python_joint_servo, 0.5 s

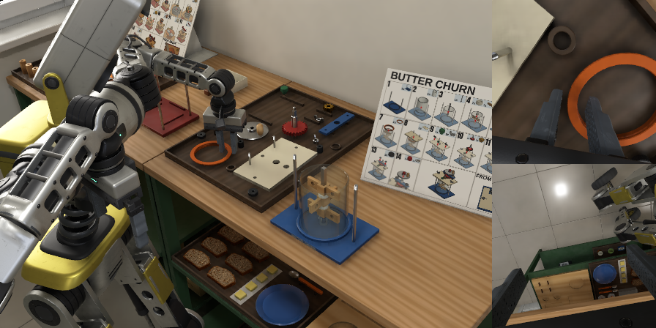R joints 117 57 -70 130 -49 110 -162, 249 -198 331, 0 0 -100, -91 41 0, 110. L joints 98 131 -116 133 72 -79 99, 154 454 40, 0 0 -100, -100 -7 0, 26. Torso joints 438. Base. Camera 756 -806 970, -33 75 -58, 93 35 -7
right.servo_j([2.039, 0.989, -1.219, 2.273, -0.852, 1.926, -2.827])
right.gripper.move(0.110)
left.servo_j([1.713, 2.291, -2.021, 2.325, 1.260, -1.386, 1.723])
left.gripper.move(0.026)
torso.move(0.438)
base.move(0.000, 0.000, 0.000)

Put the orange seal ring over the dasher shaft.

left.servo_j([1.712, 2.282, -2.047, 2.319, 1.244, -1.364, 1.732])
